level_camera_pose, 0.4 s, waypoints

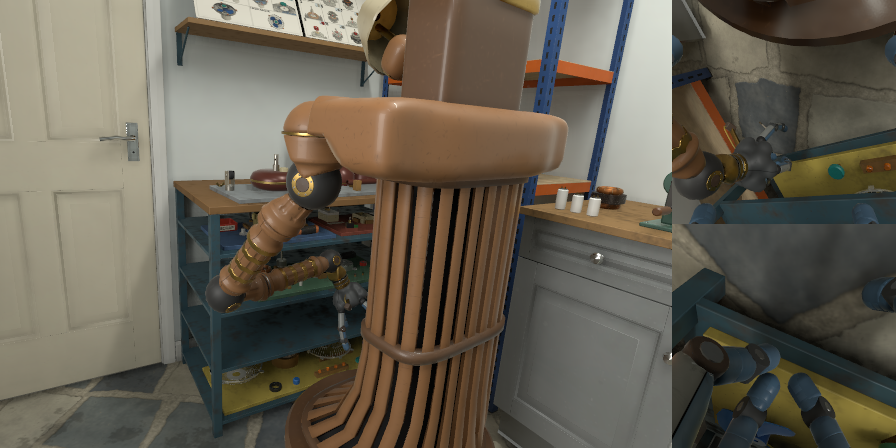R 338 1018 1661, -3 88 48, -100 0 -6, 17, tips 0 -18 179, 90 0 179, 0 18 179, -18 0 179. L 145 719 1373, 49 87 1, -62 36 -70, 195, tips 0 110 179, 110 0 179, 0 -110 179, -110 0 179. Base. Camera 1123, 1 24 97, 100 -6 0
R585754665497588548400500494017t500500500i500500500m500500500r500500500 L536680593549587501438536430195t500500500i500500500m500500500r500500500 B500500500

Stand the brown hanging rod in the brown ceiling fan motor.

R585754665497588548400500494186t500416502i550500483m500591500r381500485 Lt500499500m500501500r501500500
